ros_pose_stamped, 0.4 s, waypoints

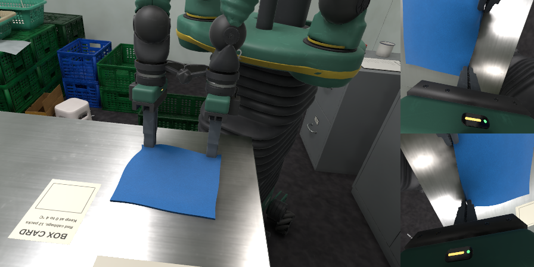R 458 -58 17, 11 5 -99, 89 44 12, 3. L 393 77 17, 11 5 -99, -89 -44 -12, 3. Camera 863 339 407, -71 -45 -54, -58 81 8
right_pose: {position: {x: 0.4584, y: -0.0583, z: 0.0171}, orientation: {x: 0.525, y: 0.849, z: 0.051, w: 0.032}}
right_gripper: {position: 0.0028}
left_pose: {position: {x: 0.3929, y: 0.0769, z: 0.0169}, orientation: {x: -0.848, y: 0.526, z: -0.034, w: 0.052}}
left_gripper: {position: 0.0030}

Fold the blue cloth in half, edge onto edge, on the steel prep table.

right_pose: {position: {x: 0.4581, y: -0.0580, z: 0.0490}, orientation: {x: 0.525, y: 0.850, z: 0.033, w: 0.022}}
right_gripper: {position: 0.0000}
left_pose: {position: {x: 0.3923, y: 0.0781, z: 0.0481}, orientation: {x: -0.849, y: 0.526, z: -0.021, w: 0.032}}
left_gripper: {position: 0.0000}
